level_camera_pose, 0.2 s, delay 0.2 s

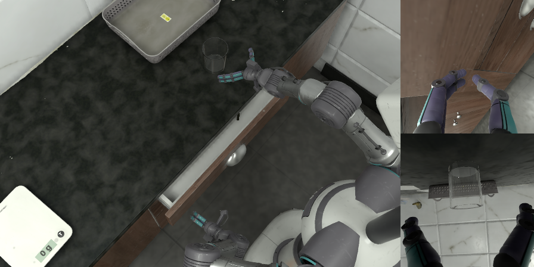R 81 1049 665, -68 37 63, -68 0 -74, 83, tips 0 -68 83, 8 67 85, -8 67 85. L -35 1272 258, -68 42 60, 48 87 -8, 8, tips 0 13 96, 8 -7 97, -8 -7 97. Camera 1273, -2 92 39, 100 2 0
R520762416432537563432500426083t500500500i500500500m500500500 L491818314432542560548587492008t500500500i500500500m500500500

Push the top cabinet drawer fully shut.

R518764419i500499500m500499500 L491818314432542560548588492000t500491499i500504500m500504500
